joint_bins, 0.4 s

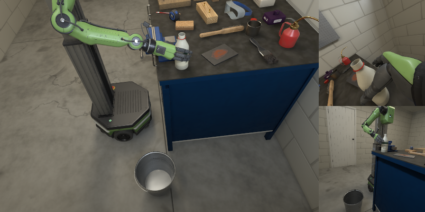R joints -20 40 91 -5 112, 470 -374 1020, 68 54 -50, 62 -78 0, 96, tips 15 -12 123, 21 106 124, 4 106 125, -13 107 122. Torso joints 930. Camera 346 -1205 1644, -1 62 -78, 99 -9 -8

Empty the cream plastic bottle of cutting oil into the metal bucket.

141 110 119 123 112 255 128 128 128 128 128 128 128 128 128 128 128 128 128
